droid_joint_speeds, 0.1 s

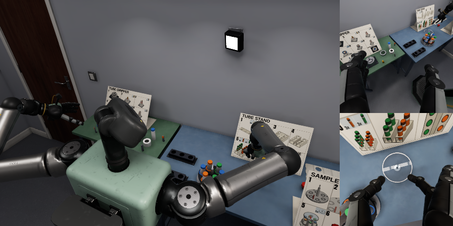R joints 104 47 -121 79 -55 -1 -137, 686 -393 160, 35 -6 -93, -16 -99 0, 51, tips 0 -35 145, 23 100 132, 0 34 146, -23 103 129. L joints 97 132 -63 120 -66 47 157, 318 500 453, 70 -46 -54, -58 -81 -6, 126, tips 0 76 145, 23 -74 147, 0 -74 147, -23 -74 147. Torso joints 833. Base. Camera -285 -368 1092, 73 38 -57, 44 -90 -4

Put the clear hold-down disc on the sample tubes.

[-0.42, -0.18, 0.02, -0.32, 0.23, -0.20, 0.40, 0.59, 0.000, 0.000, 0.000, 0.000, 0.000, 0.000, 0.000, 0.000, 0.000, 0.000, 0.000, 0.000, 0.00, 0.00, 0.00, 0.00, 0.00, 0.00, 0.00, 0.00, 0.000, 0.000, 0.000, 0.000, 0.000, 0.000, 0.000, 0.000, 0.000, 0.000, 0.000, 0.000, 0.001, 0.000, 0.000, 0.00]
